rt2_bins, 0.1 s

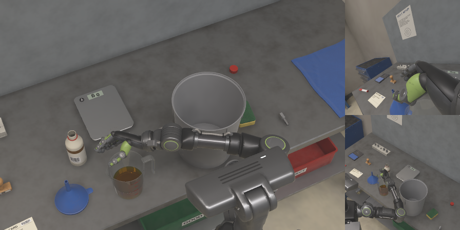R 525 -251 237, 47 74 -47, 87 -48 11, 44, tips 16 20 114, 25 80 114, 6 80 115, -11 80 111, -28 81 98. Camera 42 505 1637, 20 -56 -81, -94 -33 0

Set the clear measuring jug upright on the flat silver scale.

0 125 129 125 136 118 124 118 128 128 128 128 128 128 128 128 128 128 128 128 128 128 128
